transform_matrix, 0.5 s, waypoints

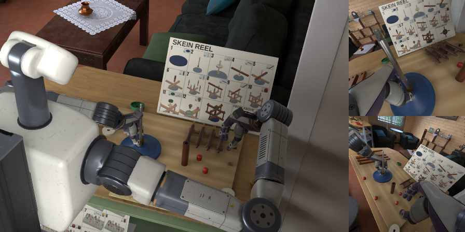R 456 -379 932, -21 27 -94, 79 62 0, 30, tips 14 24 125, 24 69 126, 7 69 125, -10 40 66, -22 39 59. L 491 -62 776, 6 -36 -93, -99 -16 0, 9, tips 16 -30 124, 15 -64 125, 6 -43 72, -10 -40 63, -21 -39 58. Base. Camera -631 -614 1928, 72 28 -64, 40 -92 6
right matrix: -0.582 0.786 -0.208 0.456 0.739 0.618 0.270 -0.379 0.341 0.003 -0.940 0.932; gripper: 0.030; thumb: 0.014 0.024 0.125; index: 0.024 0.069 0.126; middle: 0.007 0.069 0.125; ring: -0.010 0.040 0.066; little: -0.022 0.039 0.059
left matrix: 0.154 -0.986 0.056 0.491 -0.919 -0.164 -0.358 -0.062 0.363 0.004 -0.932 0.776; gripper: 0.009; thumb: 0.016 -0.030 0.124; index: 0.015 -0.064 0.125; middle: 0.006 -0.043 0.072; ring: -0.010 -0.040 0.063; little: -0.021 -0.039 0.058
base: 0.000 0.000 0.000

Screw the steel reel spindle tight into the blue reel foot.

right matrix: -0.582 0.786 -0.209 0.456 0.739 0.618 0.269 -0.379 0.340 0.002 -0.940 0.931; thumb: 0.015 0.025 0.125; index: 0.024 0.070 0.125; little: -0.021 0.039 0.060
left matrix: -0.617 -0.746 -0.253 0.492 -0.695 0.666 -0.269 -0.061 0.369 0.010 -0.929 0.776; gripper: 0.000; thumb: 0.016 -0.041 0.121; index: 0.017 -0.052 0.122; middle: 0.006 -0.044 0.066; ring: -0.010 -0.040 0.059; little: -0.021 -0.040 0.053
